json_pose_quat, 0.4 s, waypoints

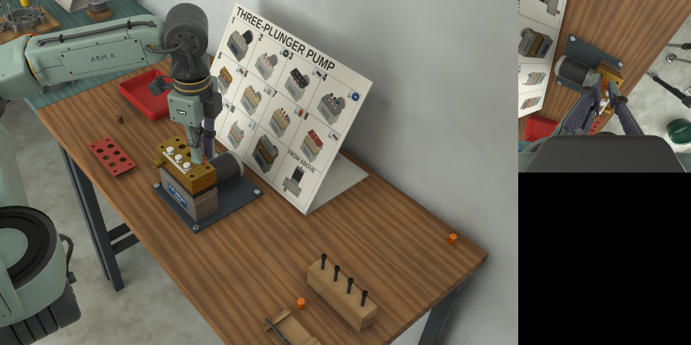R 588 191 169, 0 0 -100, -86 -52 0, 12. Base. Camera 258 -492 826, 41 60 -69, 82 -57 -1
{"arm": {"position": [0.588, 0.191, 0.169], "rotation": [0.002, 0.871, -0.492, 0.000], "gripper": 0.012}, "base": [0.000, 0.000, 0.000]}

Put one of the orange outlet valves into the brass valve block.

{"arm": {"position": [0.593, 0.211, 0.164], "rotation": [-0.001, 0.871, -0.492, 0.000], "gripper": 0.008}}
